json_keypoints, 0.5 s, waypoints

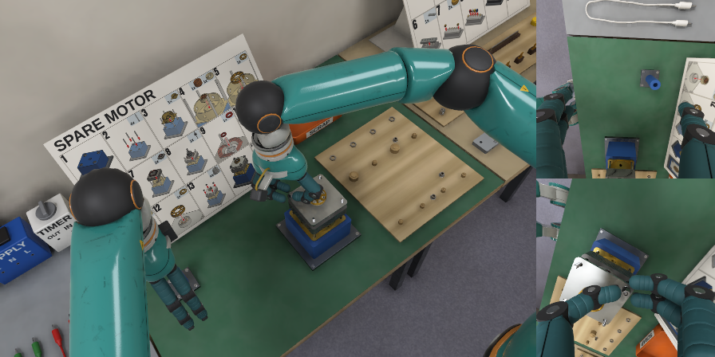R 561 -20 128, -9 -6 -99, 95 30 -10, 9, tips 0 -14 129, 12 12 130, -12 13 131. L 596 225 172, 0 0 -100, 97 -25 0, 126, tips 0 76 146, 12 -74 147, -12 -74 147. Base. Camera 277 262 778, 44 -36 -82, -75 -65 -11
{"right": {"points": [571.1, -12.5, 247.3, 546.8, -23.8, 129.4, 574.3, -15.2, 126.5], "thumb": [0.0, -13.6, 129.5], "index": [11.5, 12.0, 130.3], "middle": [-11.5, 12.8, 131.1]}, "left": {"points": [596.7, 224.9, 291.7, 666.8, 206.5, 171.4, 525.4, 243.4, 172.1], "thumb": [0.0, 75.7, 145.8], "index": [11.5, -74.1, 146.6], "middle": [-11.5, -73.9, 146.6]}, "base": [0.0, 0.0, 0.000]}

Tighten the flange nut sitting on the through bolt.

{"right": {"points": [571.0, -12.3, 248.3, 551.1, -22.6, 129.9, 570.0, -16.4, 127.9], "thumb": [0.0, -7.3, 129.5], "index": [11.5, 5.7, 130.4], "middle": [-11.5, 5.8, 130.6]}, "left": {"points": [596.5, 224.9, 291.6, 666.4, 206.6, 171.3, 525.4, 243.3, 172.0], "thumb": [0.0, 75.6, 145.9], "index": [11.5, -74.0, 146.7], "middle": [-11.5, -73.8, 146.7]}}
